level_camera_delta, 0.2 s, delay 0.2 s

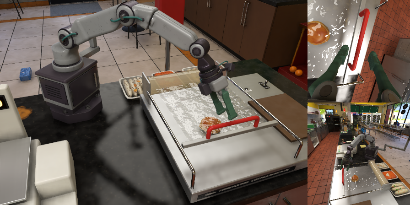R 225 489 645, 43 87 -24, 29 -38 -88, 51. Camera 707, 0 58 82, 100 0 0

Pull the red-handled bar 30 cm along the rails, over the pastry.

R472438515501500500543
